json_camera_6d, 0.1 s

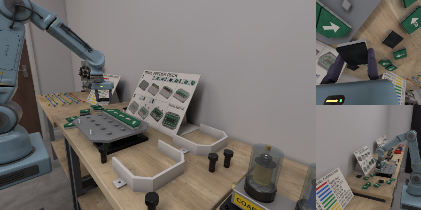R -309 -32 848, -3 96 26, -100 0 -10, 54. Base. Camera 315, 2 -97 -26
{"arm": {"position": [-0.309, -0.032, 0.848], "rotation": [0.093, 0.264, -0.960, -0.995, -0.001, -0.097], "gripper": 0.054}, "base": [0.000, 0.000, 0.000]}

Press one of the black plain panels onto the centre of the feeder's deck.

{"arm": {"position": [-0.282, -0.023, 0.804], "rotation": [-0.211, 0.254, -0.944, -0.977, -0.078, 0.197], "gripper": 0.045}, "base": [0.000, 0.000, 0.000]}
